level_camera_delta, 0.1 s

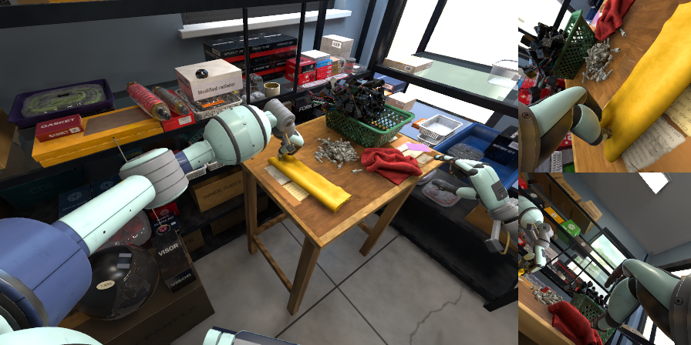R 479 400 437, -39 35 85, -26 -93 27, 41, tips 15 8 125, 15 85 126, 7 44 75, -10 40 66. L 81 470 582, -31 93 20, -82 -16 -55, 0, tips 15 -37 123, 16 -59 125, 7 -44 66, -10 -42 59. Camera 1207, 0 68 73, 100 0 0

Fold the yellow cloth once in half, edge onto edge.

R500500500500500500499t500500500i500500500m500500500r500500500 L497501498494500509509t500510501i499493501m500502506r500501506
